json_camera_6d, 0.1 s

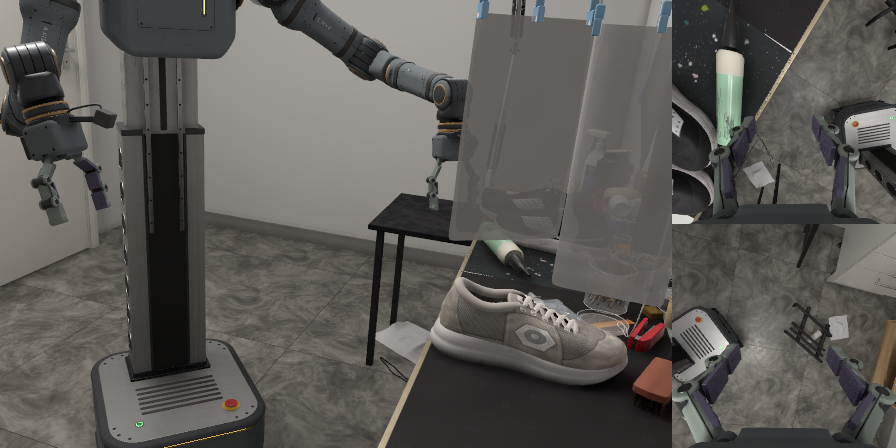R -384 -12 924, 27 95 16, -16 21 -96, 106. L 252 -46 1307, 3 99 14, -97 6 -23, 74. Camera 464, 6 -95 -31
{"right": {"position": [-0.384, -0.012, 0.924], "rotation": [0.950, -0.231, -0.210, -0.162, 0.211, -0.964], "gripper": 0.106}, "left": {"position": [0.252, -0.046, 1.307], "rotation": [0.234, 0.133, -0.963, -0.972, 0.063, -0.227], "gripper": 0.074}}

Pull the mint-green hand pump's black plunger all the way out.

{"right": {"position": [-0.384, -0.012, 0.924], "rotation": [0.949, -0.232, -0.211, -0.163, 0.211, -0.964], "gripper": 0.106}, "left": {"position": [0.306, -0.035, 1.315], "rotation": [0.127, -0.036, -0.991, -0.986, 0.101, -0.130], "gripper": 0.074}}
